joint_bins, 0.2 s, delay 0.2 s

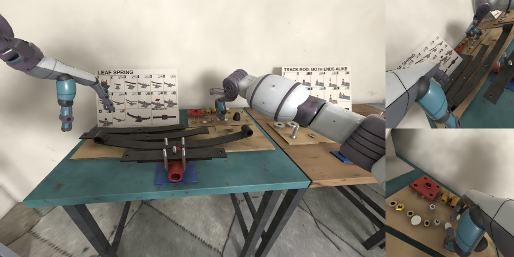R joints 119 35 -76 73 59 -68 39, 996 -207 25, 0 0 -100, 100 1 0, 8, tips 24 37 133, 26 77 135, 8 54 92. L joints 113 63 -49 115 81 -86 24, 698 275 203, 0 0 -100, -91 41 0, 119, tips 21 14 152, 30 -130 154, 6 -130 154. Torso joints 278. Base. Head -4 31. Camera 268 -6 400, 85 -6 -52, -7 -100 0

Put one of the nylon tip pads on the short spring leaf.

127 128 128 128 128 128 128 17 128 128 127 128 128 128 128 128 128 128 128 128 128 128 128 128 255 128 128 128 128 128 128 128 128 128 128 128 128 128 128 128
